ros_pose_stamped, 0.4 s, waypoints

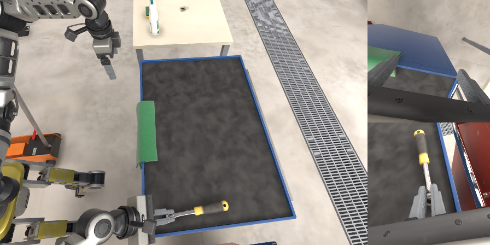R 579 -140 36, 72 3 -69, 4 -100 0, 9. L 426 361 130, 0 0 -100, 0 100 0, 110. Camera 592 -163 648, 9 46 -89, 99 -11 4
right_pose: {position: {x: 0.5791, y: -0.1397, z: 0.0359}, orientation: {x: -0.919, y: -0.018, z: -0.393, w: 0.009}}
right_gripper: {position: 0.0090}
left_pose: {position: {x: 0.4261, y: 0.3614, z: 0.1303}, orientation: {x: 0.000, y: -1.000, z: 0.000, w: 0.000}}
left_gripper: {position: 0.1100}

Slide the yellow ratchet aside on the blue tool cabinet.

right_pose: {position: {x: 0.5792, y: -0.1394, z: 0.0361}, orientation: {x: -0.920, y: -0.019, z: -0.390, w: 0.005}}
right_gripper: {position: 0.0400}
left_pose: {position: {x: 0.4261, y: 0.3613, z: 0.1305}, orientation: {x: 0.000, y: -1.000, z: 0.000, w: 0.000}}
